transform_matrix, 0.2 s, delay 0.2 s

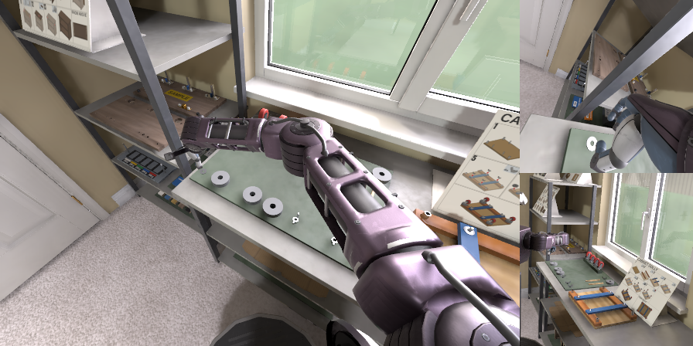R 635 58 67, 0 0 -100, 97 26 0, 23, tips 13 15 90, 14 63 92, 5 37 62, -8 34 55, -18 32 50. Base. Head -15 49. Camera 127 -21 552, 63 -17 -75, -26 -97 0
matrix: -0.259 0.966 -0.001 0.635 0.966 0.259 -0.002 0.058 -0.001 -0.001 -1.000 0.067; gripper: 0.023; thumb: 0.013 0.015 0.090; index: 0.014 0.063 0.092; middle: 0.005 0.037 0.062; ring: -0.008 0.034 0.055; little: -0.018 0.032 0.050
base: 0.000 0.000 0.000
head: -0.261 0.854

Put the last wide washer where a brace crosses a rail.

matrix: -0.259 0.966 -0.001 0.636 0.966 0.259 -0.002 0.055 -0.002 -0.002 -1.000 0.061; little: -0.018 0.033 0.049
head: -0.259 0.854
